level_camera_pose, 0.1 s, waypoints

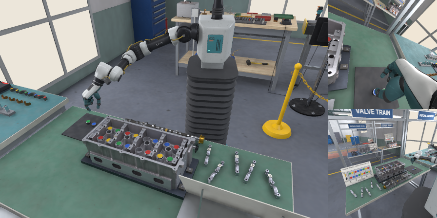R -412 696 1037, 3 100 -4, -85 0 -53, 18, tips 15 24 124, 15 70 125, 6 43 74, -10 40 66, -21 39 60. Base. Camera 853, -1 57 82, 100 3 0
R397674509503600496415500447018t500500500i500500500m500500500r500500500l500500500 B500500500

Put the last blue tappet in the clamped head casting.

R388695518500600499408500460018t500501500l501500500
